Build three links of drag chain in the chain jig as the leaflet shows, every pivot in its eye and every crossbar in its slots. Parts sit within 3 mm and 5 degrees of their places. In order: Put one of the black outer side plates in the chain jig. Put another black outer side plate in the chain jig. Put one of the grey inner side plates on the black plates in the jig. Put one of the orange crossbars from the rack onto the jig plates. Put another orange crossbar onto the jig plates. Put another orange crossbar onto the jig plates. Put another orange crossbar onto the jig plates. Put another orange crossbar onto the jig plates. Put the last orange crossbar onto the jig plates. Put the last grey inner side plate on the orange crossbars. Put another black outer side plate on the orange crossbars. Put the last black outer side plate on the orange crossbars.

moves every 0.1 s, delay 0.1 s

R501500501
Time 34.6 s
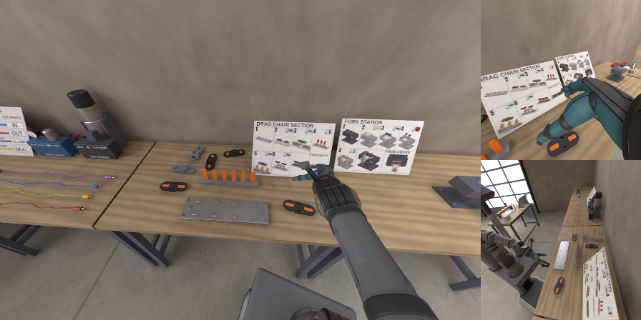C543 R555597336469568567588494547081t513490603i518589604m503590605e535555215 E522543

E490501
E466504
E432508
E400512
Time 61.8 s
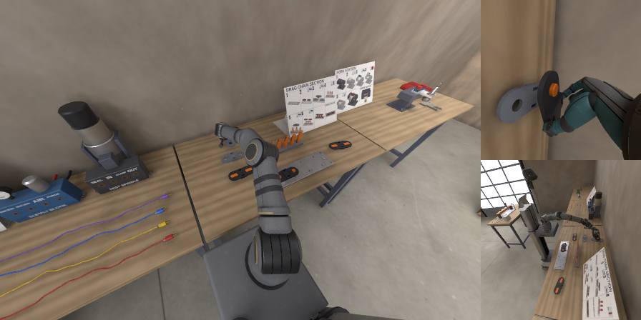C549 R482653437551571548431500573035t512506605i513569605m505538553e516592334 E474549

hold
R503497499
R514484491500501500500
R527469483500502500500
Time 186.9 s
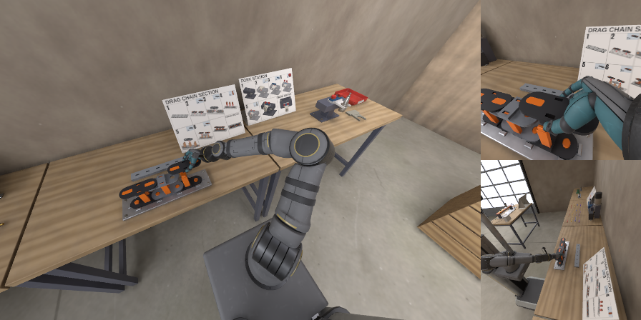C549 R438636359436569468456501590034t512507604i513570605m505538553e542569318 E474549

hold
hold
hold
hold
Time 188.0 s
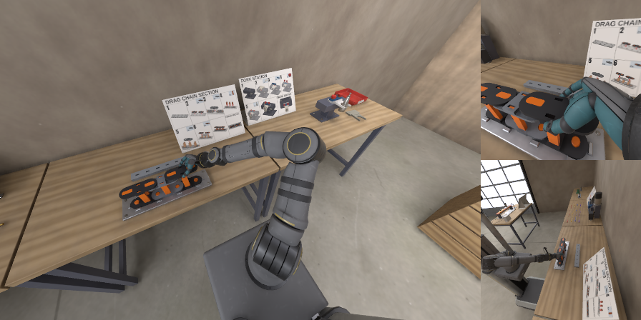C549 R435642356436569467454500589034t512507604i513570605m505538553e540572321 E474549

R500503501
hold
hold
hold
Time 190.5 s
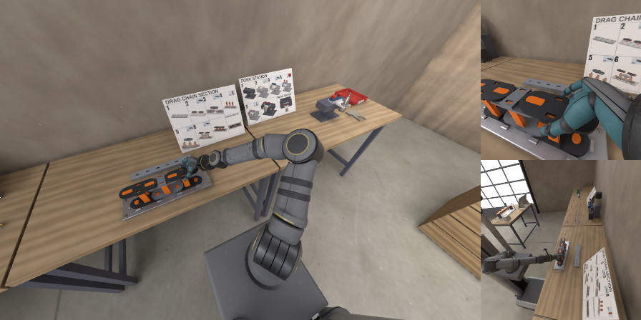C549 R435645356435569467454500589046t513499605i513579606m505536556e541574323 E474549

R500495500m500501508
R500485500m500502507
R503475499t500494499i500506499
R507467496t500492499i500508499m500500499
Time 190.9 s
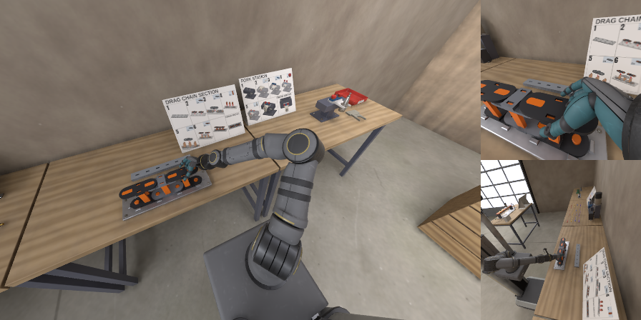C549 R435643356435569467454500589048t513498604i513581605m505537565e541573322 E474549

R514464492m500500497
R521464488i500503499
R526465485
R528465483
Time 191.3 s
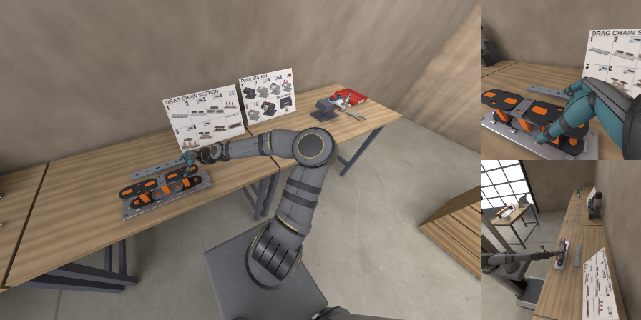C549 R439631354435569467455500589060t513490603i513587604m505537563e545566313 E474549

R529466482
R529466482
R524472486
R514483492
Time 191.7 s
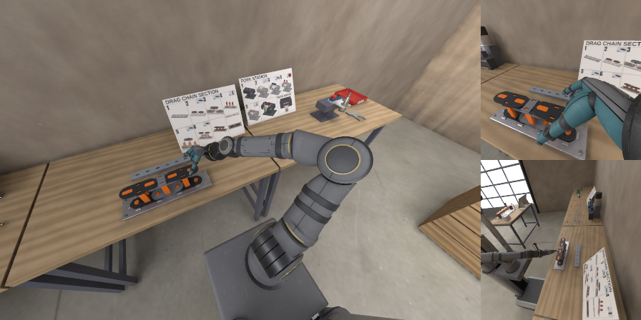C549 R448621348435569467455500589060t513490603i513587604m505537563e554561299 E474549

hold
hold
hold
hold
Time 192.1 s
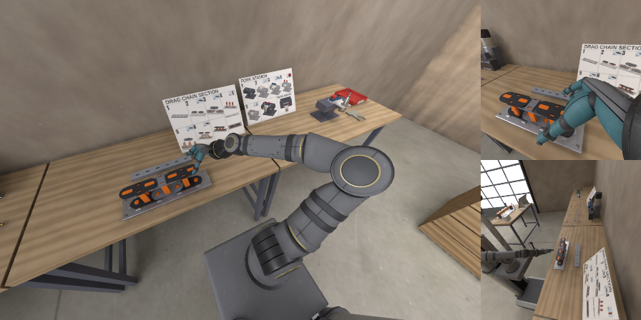C549 R453615345435569467455500589060t513490603i513587604m505537563e556560294 E474549

hold
hold
hold
hold
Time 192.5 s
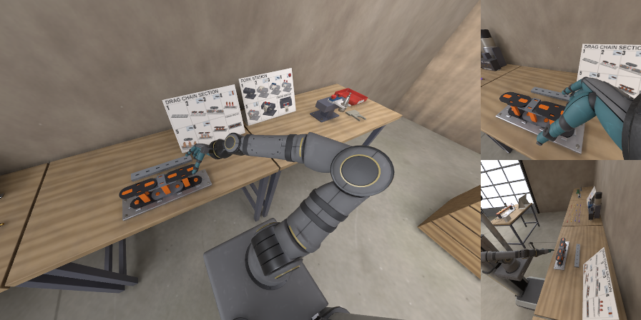C549 R453615345435569467454500589060t513490603i513587604m505537563e556561294 E474549

hold
hold
hold
hold
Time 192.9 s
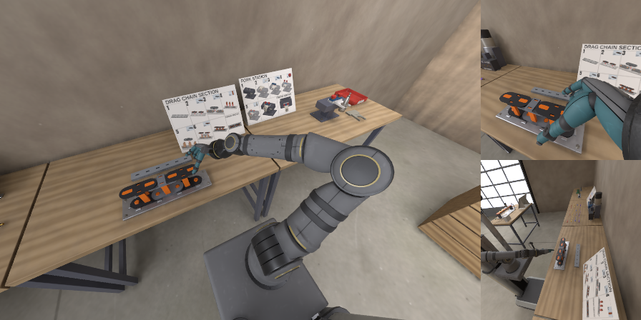C549 R453615345435569467454500589060t513490603i513587604m505537563e556561294 E474549

done
